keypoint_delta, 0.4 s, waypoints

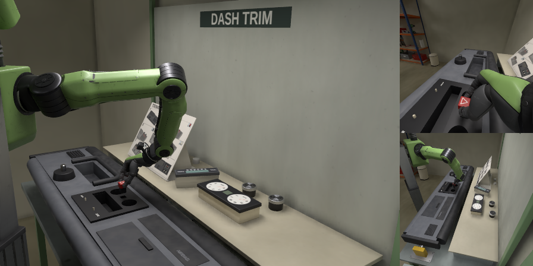R -277 549 1270, -45 85 -27, -54 -2 84, 11, tips 15 28 124, 15 63 125, 6 45 63, -11 43 55. Base. Camera 1505, 0 27 96, 100 -1 0

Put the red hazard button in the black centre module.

R500504500493500510506501491t502520494i504481494m500500500r500500500 B500500500
